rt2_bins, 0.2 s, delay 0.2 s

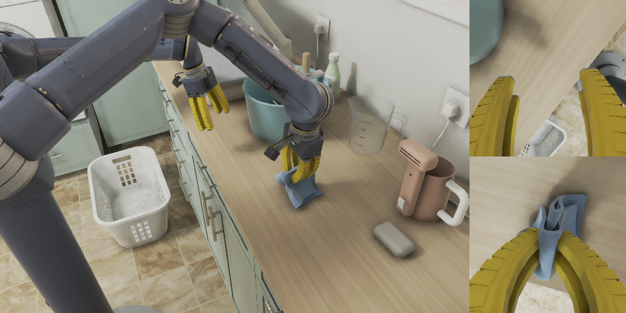R 636 -292 69, 1 16 -99, -5 -99 -16, 8. L 567 18 100, 16 -23 -96, -85 -53 -1, 78. Camera 161 -880 740, 36 69 -63, 86 -51 -7

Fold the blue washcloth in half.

0 128 133 134 136 128 128 240 128 128 128 128 128 128 75
